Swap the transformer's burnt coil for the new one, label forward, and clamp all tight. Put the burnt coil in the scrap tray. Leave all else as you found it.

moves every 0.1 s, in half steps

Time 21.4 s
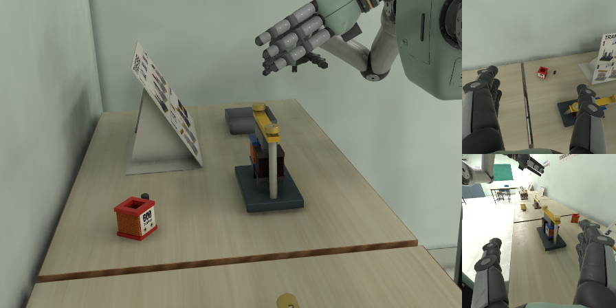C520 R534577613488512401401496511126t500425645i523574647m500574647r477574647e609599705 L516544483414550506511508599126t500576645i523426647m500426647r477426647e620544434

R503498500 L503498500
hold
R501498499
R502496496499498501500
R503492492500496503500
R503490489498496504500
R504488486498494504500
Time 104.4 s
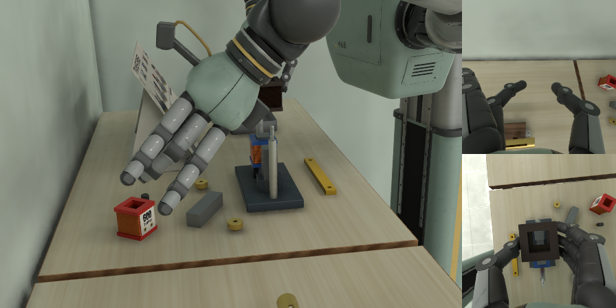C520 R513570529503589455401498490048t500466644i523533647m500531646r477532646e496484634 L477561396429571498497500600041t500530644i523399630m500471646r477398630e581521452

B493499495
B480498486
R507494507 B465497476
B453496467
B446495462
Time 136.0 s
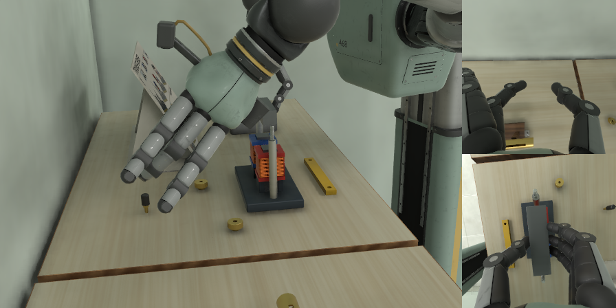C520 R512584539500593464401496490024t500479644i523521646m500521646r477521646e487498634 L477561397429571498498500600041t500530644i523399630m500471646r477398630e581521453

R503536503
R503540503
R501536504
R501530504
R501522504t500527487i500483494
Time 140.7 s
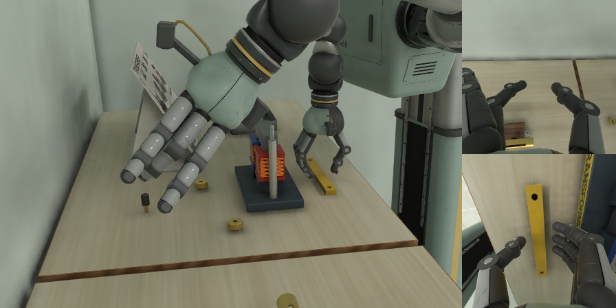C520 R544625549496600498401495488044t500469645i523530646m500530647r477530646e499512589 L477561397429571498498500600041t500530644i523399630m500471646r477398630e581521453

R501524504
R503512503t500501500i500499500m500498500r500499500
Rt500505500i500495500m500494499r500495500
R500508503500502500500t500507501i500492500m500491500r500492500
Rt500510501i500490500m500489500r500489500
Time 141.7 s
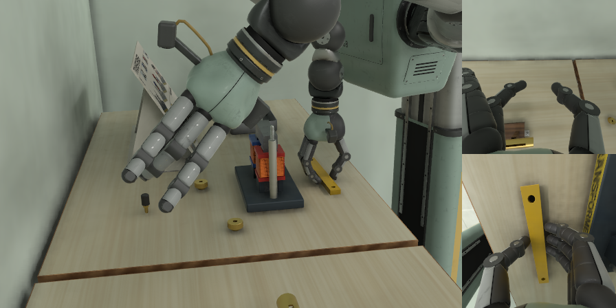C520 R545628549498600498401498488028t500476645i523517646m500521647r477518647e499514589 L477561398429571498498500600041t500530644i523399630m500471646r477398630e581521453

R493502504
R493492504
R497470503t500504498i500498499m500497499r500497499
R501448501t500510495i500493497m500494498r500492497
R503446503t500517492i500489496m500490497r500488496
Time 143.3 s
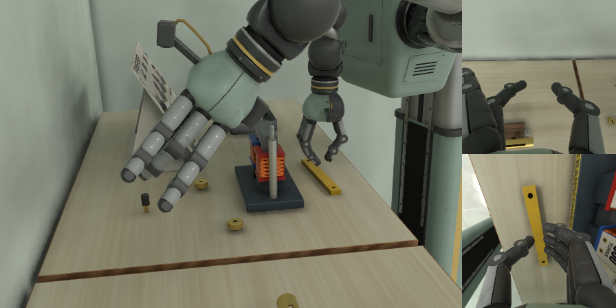C520 R544616549496600498401496488015t500483645i523515647m500515647r477516647e499506593 L477560397429571498498500600041t500530644i523399630m500471646r477398630e581520453

R503496503500496500500t500492500i500509500m500508500r500508500
R503494503500496500500t500489500i500511500m500511500r500511500
R504494502500496500500t500488500i500512500m500512500r500512500
R503492500500496500500
R501494501500494500500
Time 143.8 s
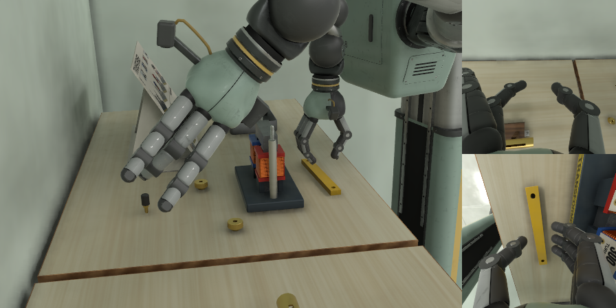C520 R545615549496600498401496485040t500471645i523529647m500529647r477529647e500505593 L477560398429571498498500600041t500530644i523399630m500471646r477398630e581520453

R501494501
R503494503500496500500
R503494503500496500500
R503494503499496501500
hold
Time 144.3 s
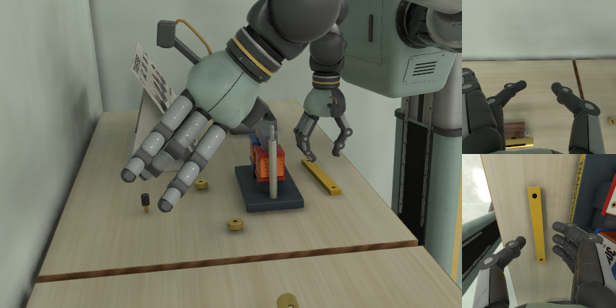C520 R545614549496600497402495480045t500468645i523531647m500531647r477531647e500504594 L477560397429571498498500600041t500530644i523399630m500471646r477398630e581520453

R501498501500498500500
R501498501
hold
hold
R501510501
R501526501
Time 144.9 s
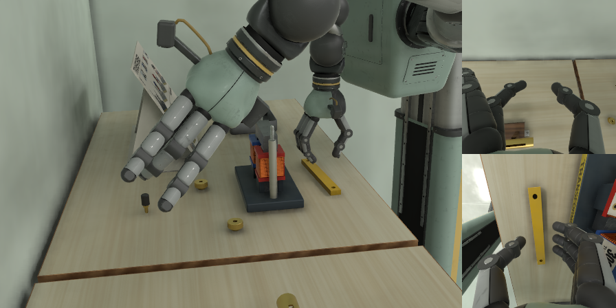C520 R545615549496600498402495480045t500468645i523531647m500531647r477531647e500505593 L477560398429571498498500600041t500530644i523399630m500471646r477398630e581520453

R503544503
R504554502
R503550500
R501540501
R501524504
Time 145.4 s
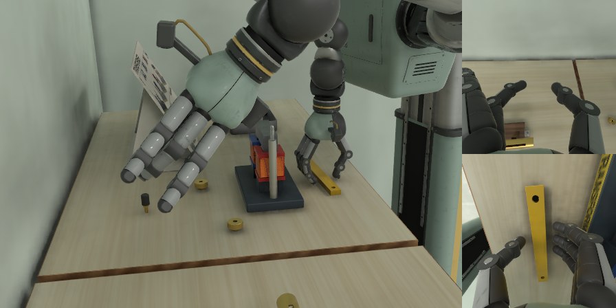C520 R545627548496600498402496480045t500468645i523531647m500531647r477531647e500513588 L477561397429571498498500600041t500530644i523399630m500471646r477398630e581520453

R501512504t500502500i500498500m500498500r500498500
Rt500505500i500494500m500495500r500495500
R499506501499502501500t500508500i500491500m500491500r500491500
Rt500511501i500489500m500489500r500489500
R496504501499500501500t500511500i500489500m500489500r500489500
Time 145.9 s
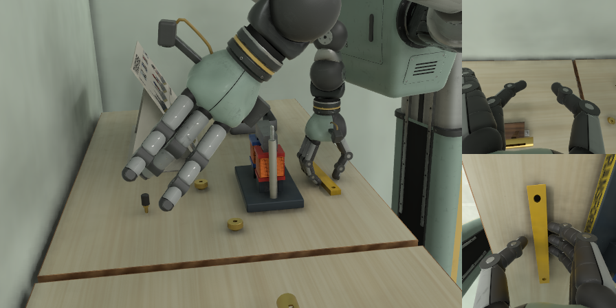C520 R546628549497600498402497480034t500472645i523523647m500523647r477523647e500514588 L477560398429571498498500600041t500530644i523399630m500471646r477398630e581520453

R496506501t500512500i500494500m500495500r500495500
R497506503500502503500t500506500i500495500m500495500r500495500
Rt500506500
R497504503500500503500t500504499i500497499m500497499r500497499
R497500503t500512496i500495498m500495498r500494498
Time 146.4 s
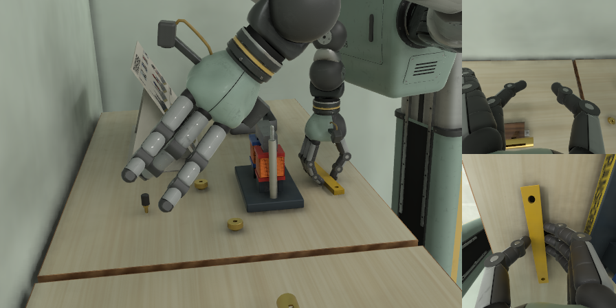C520 R546628549498600498402497480021t500477646i523516647m500516647r477517647e499514588 L477561398429571498498500600041t500530644i523399630m500471646r477398630e581521453

R497490503t500519492i500491496m500491496r500491496
R499468501t500520491i500491496r500491496
R501446501t500520492i500490496m500490496r500489496
R501446504 L504496504
R501456504t500518493
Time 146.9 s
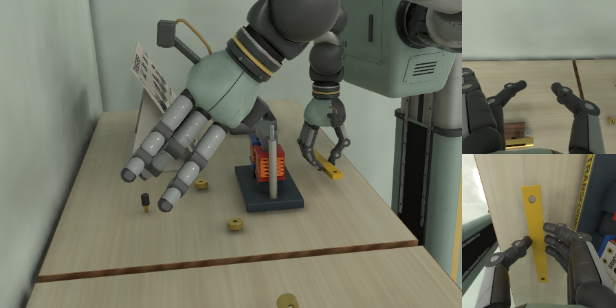C520 R545618549496600497402496480019t500480644i523515646m500516646r477517646e500508591 L477560397429571498498500600041t500530644i523399630m500471646r477398630e581520453

R501474501
R501490501500498500500
hold
hold
R499486501
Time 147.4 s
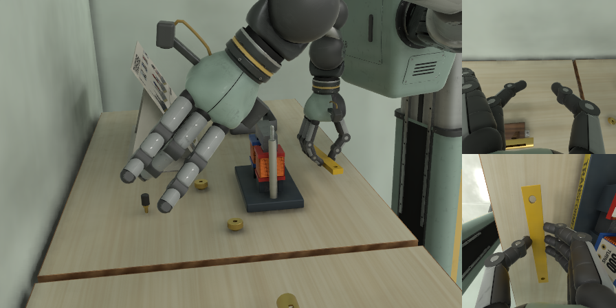C520 R545616549497600498402496479019t500480644i523515646m500516646r477517646e500506593 L477561397429571498498500600041t500530644i523399630m500471646r477398630e581520453

R494470500501502501500
R490446498501504501500
R485424495500504500500
R479404492500504500500
R476394492501504501500
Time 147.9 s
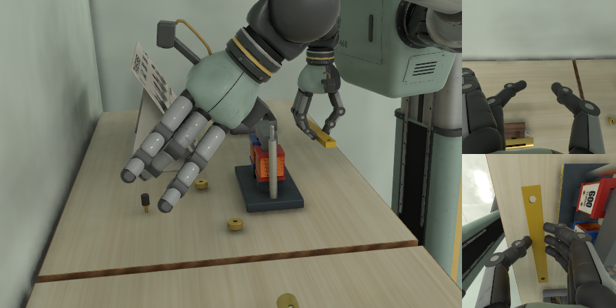C520 R541600547496600498402496482019t500480644i523515646m500516646r477517646e500497600 L477561397429571498498500600041t500530644i523399630m500471646r477398630e581520453

R476392492501506501500
R474394489e520446541
R464410484501504499500e521456532
R452430479501506499500
R436464474e519476507
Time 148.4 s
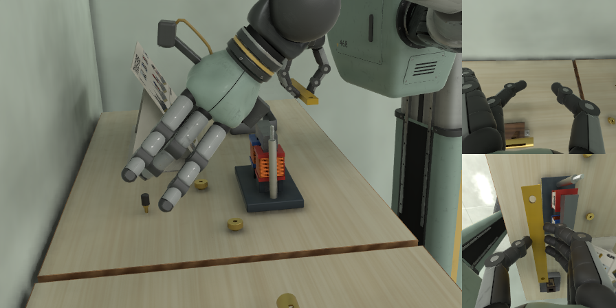C520 R530574542496600499401496487019t500480644i523515646m500516646r477516646e504485610 L477560397429571498498500600041t500530644i523399630m500471646r477398630e581521453

R424492469501504501500e520484495
R424514469501506501500e509502484
R434524471
R453524480
R472518490499502501500
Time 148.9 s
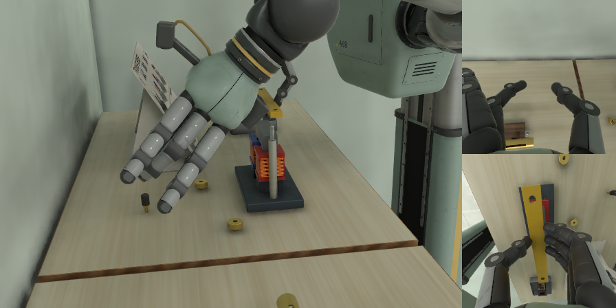C520 R513579534496600500401496490019t500480644i523515646m500516646r477517646e506485607 L477561397429571498498500600041t500530644i523399630m500471646r477398630e581521453

R489508499
hold
hold
hold
R501498501
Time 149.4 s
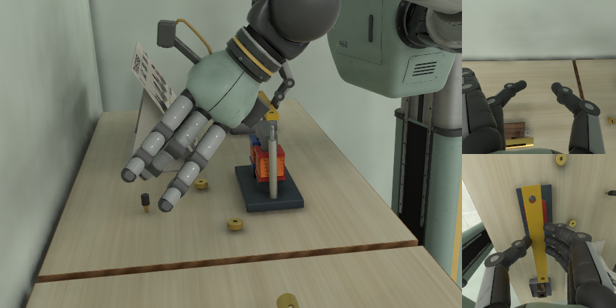C520 R512579534496600500401496491019t500480644i523515646m500516646r477517646e505486607 L477560397429571498498500600041t500530644i523399630m500471646r477398630e581521453

R501502501
R503508503
R503510503501500501500
R503510503
R504508502
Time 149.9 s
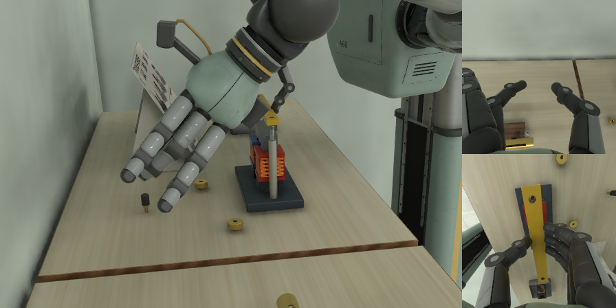C520 R512582534495600500401495491019t500480644i523515646m500516646r477517646e505487606 L477561397429571498498500600041t500530644i523399630m500471646r477398630e581521453

R504508502
R503508503
R501510504
R501510504
R503508503501500499500
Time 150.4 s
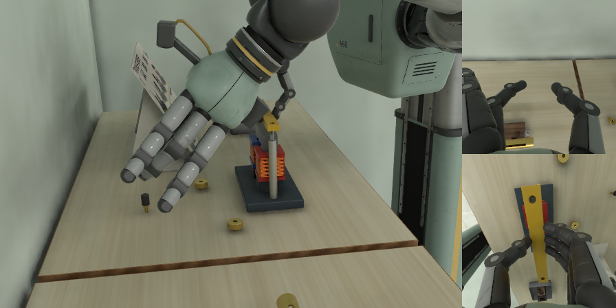C520 R512585534495600500401495491019t500480644i523515646m500516646r477517646e504488605 L477561397429571498498500600041t500530644i523399630m500471646r477398630e581521453

R501508501
hold
R501500504
hold
hold
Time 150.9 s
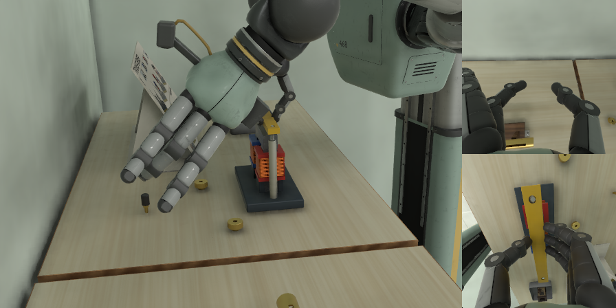C520 R513586534496600501401496491019t500480644i523515646m500516646r477517646e504489604 L477561397429571498498500600041t500530644i523399630m500471646r477398630e581521453

R503504503
R501512501
R501518501
R501518504
R501514504
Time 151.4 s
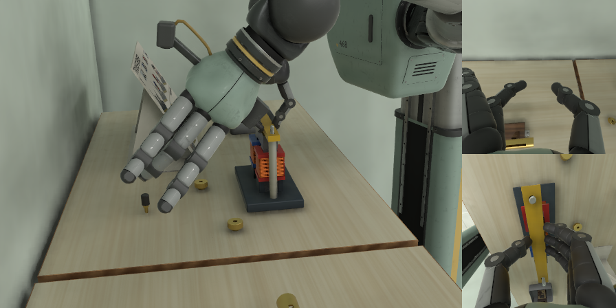C520 R513590534496600501401496491019t500480644i523515646m500516646r477517646e503491603 L477561397429571498498500600041t500530644i523399630m500471646r477398630e581521453

R501506504
R501502501
Rt500514495i500493498m500492498r500491497
Rt500505498i500497499m500497499r500497499
Rt500499500i500501500m500501500r500501500
hold
Ri500501500m500501500r500501500
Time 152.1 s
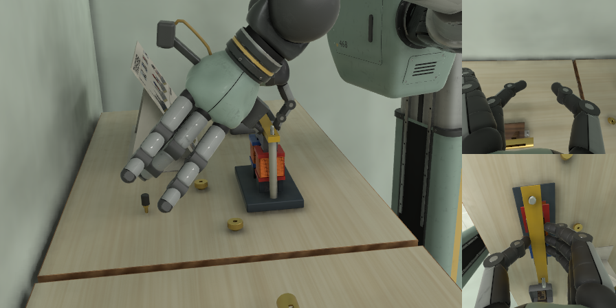C520 R512591533496600501401496491022t500478645i523517646m500517646r477518647e503492603 L477561397429571498498500600041t500530644i523399630m500471646r477398630e581521453

R503496503t500499500i500501500m500501500r500501500
R501488504t500497500i500503500m500503500r500503500
R501470504t500493500i500509500m500509500r500508500
R501454504t500489500i500512500m500511500r500511500
R501440501t500492500i500511500m500510500
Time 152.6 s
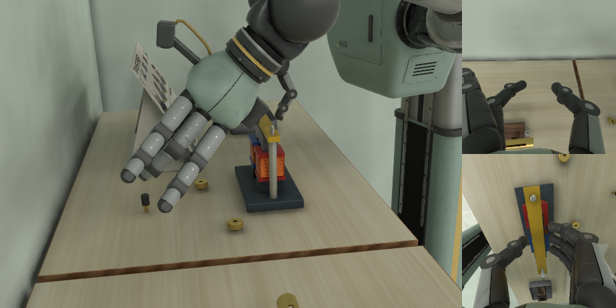C520 R513586534496600501401496491035t500472645i523524646m500524647r477525647e504489604 L477561397429571498498500600041t500530644i523399630m500471646r477398630e581521453

R501436501r500506500
R503446503t500499500i500503500
R501462504
R500480503
hold
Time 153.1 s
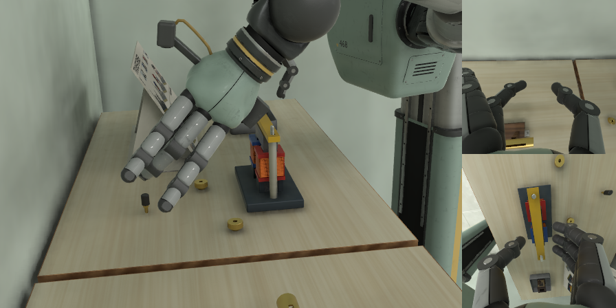C520 R513574534496600501401496491045t500468645i523530646m500530647r477530647e508483607 L477560397429571498498500600041t500530644i523399630m500471646r477398630e581521453

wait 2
Ri500501500r500501500
Rt500494502i500510502m500506502r500510502
Rt500479504i500531502m500520503r500531502
Rt500465503i500551495m500534502r500553494
Rt500466499i500559483m500536498r500558483
